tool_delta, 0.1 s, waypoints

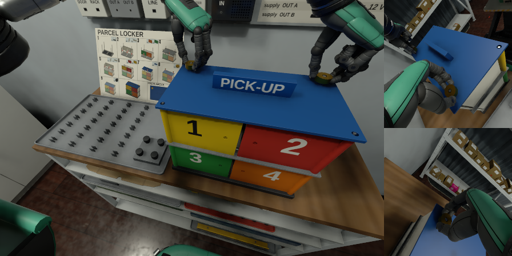R 278 187 310, 1 100 0, 97 -1 -26, 18, tips 22 28 124, 22 61 126, 7 62 125, -10 43 56, -22 41 51. L -9 186 391, 0 100 0, -79 0 61, 19, tips 13 -28 124, 23 -64 125, 5 -62 125, -11 -43 56, -22 -41 51. Base. Head 15 40. Camera 478, -3 74 67, 100 4 0

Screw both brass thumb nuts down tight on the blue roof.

R499498500500500499488t502499500i500500500m500500500r500499500l501500501 L501500501500500500488t501501500i500499500m500500500r501501501l500500500 B501500500 E498499
